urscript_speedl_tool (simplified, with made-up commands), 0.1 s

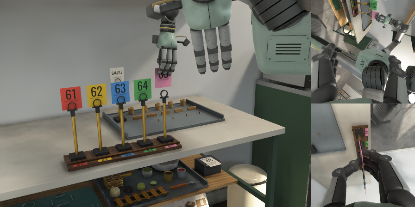R 26 213 1244, -11 98 -13, 40 -8 -91, 0, tips 0 -9 144, 23 4 147, 0 4 147, -23 6 145. L 99 32 634, 17 47 86, -9 -87 49, 126, tips 0 76 145, 23 -74 147, 0 -74 147, -23 -74 147. Base. Camera 527, -1 27 96, 100 3 0

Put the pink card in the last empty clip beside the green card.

right: speedl(in_tool([0.006, 0.001, 0.015, -0.06, 0.00, 0.01]), a=5)
right: rq_move(255)
right: set_thumb([0.000, 0.000, 0.000])
right: set_index([0.000, 0.000, 0.000])
right: set_middle([0.000, 0.000, 0.000])
right: set_ring([0.000, 0.000, 0.000])
left: speedl(in_tool([0.000, 0.000, 0.000, 0.00, 0.00, 0.00]), a=5)
left: rq_move(0)
left: set_thumb([0.000, 0.000, 0.000])
left: set_index([0.000, 0.000, 0.000])
left: set_middle([0.000, 0.000, 0.000])
left: set_ring([0.000, 0.000, 0.000])
set_base([0.000, 0.000, 0.00])
